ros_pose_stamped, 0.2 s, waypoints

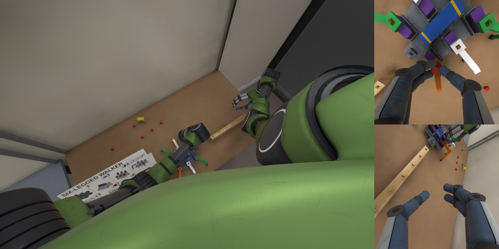R 426 -458 184, 1 81 -59, 44 53 73, 27, tips 0 -22 146, 12 21 147, -12 22 147. L 328 -96 99, 0 -1 -100, 53 85 -1, 8, tips 0 13 145, 12 -10 146, -12 -13 146. Base. Camera 88 -21 1005, 36 -12 -93, -32 -95 0
right_pose: {position: {x: 0.4261, y: -0.4579, z: 0.1835}, orientation: {x: -0.205, y: -0.869, z: -0.441, w: 0.096}}
right_gripper: {position: 0.0269}
right_thumb: {thumb_x: 0.0000, thumb_y: -0.0225, thumb_z: 0.1457}
right_index: {index_x: 0.0115, index_y: 0.0215, index_z: 0.1472}
right_middle: {middle_x: -0.0115, middle_y: 0.0216, middle_z: 0.1471}
left_pose: {position: {x: 0.3284, y: -0.0959, z: 0.0991}, orientation: {x: -0.275, y: -0.961, z: 0.003, w: 0.001}}
left_gripper: {position: 0.0076}
left_thumb: {thumb_x: 0.0000, thumb_y: 0.0134, thumb_z: 0.1447}
left_index: {index_x: 0.0115, index_y: -0.0101, index_z: 0.1463}
left_middle: {middle_x: -0.0115, middle_y: -0.0125, middle_z: 0.1462}
base: {forward: 0.0000, left: 0.0000, turn_left: 0.000}

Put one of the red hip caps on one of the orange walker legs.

right_pose: {position: {x: 0.4259, y: -0.4575, z: 0.1837}, orientation: {x: -0.205, y: -0.869, z: -0.441, w: 0.096}}
right_gripper: {position: 0.0271}
right_thumb: {thumb_x: 0.0000, thumb_y: -0.0220, thumb_z: 0.1451}
right_index: {index_x: 0.0115, index_y: 0.0216, index_z: 0.1471}
right_middle: {middle_x: -0.0115, middle_y: 0.0217, middle_z: 0.1470}
left_pose: {position: {x: 0.3288, y: -0.0957, z: 0.1026}, orientation: {x: -0.275, y: -0.961, z: 0.003, w: 0.001}}
left_gripper: {position: 0.0000}
left_thumb: {thumb_x: 0.0000, thumb_y: 0.0068, thumb_z: 0.1424}
left_index: {index_x: 0.0115, index_y: -0.0055, index_z: 0.1440}
left_middle: {middle_x: -0.0115, middle_y: -0.0070, middle_z: 0.1441}
base: {forward: 0.0001, left: 0.0001, turn_left: 0.000}
